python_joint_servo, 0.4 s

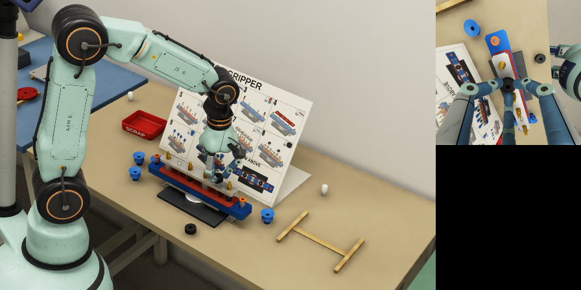R joints 16 -3 118 4 55 -167, 335 -97 980, -1 0 -100, -86 52 1, 22, tips 0 -19 147, 15 10 146, -18 11 147. Torso joints 191. Base. Camera -428 -1112 1966, 49 65 -58, 81 -59 2
arm.servo_j([0.284, -0.050, 2.068, 0.063, 0.956, -2.914])
arm.gripper.move(0.022)
arm.move_thumb(0.000, -0.019, 0.147)
arm.move_index(0.015, 0.010, 0.146)
arm.move_middle(-0.018, 0.011, 0.147)
torso.move(0.191)
base.move(0.000, 0.000, 0.000)

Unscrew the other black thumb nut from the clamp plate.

arm.servo_j([0.287, -0.054, 2.063, 0.066, 0.965, -2.745])
arm.gripper.move(0.037)
arm.move_thumb(0.000, -0.026, 0.147)
arm.move_index(0.023, 0.012, 0.147)
arm.move_middle(-0.022, 0.013, 0.146)
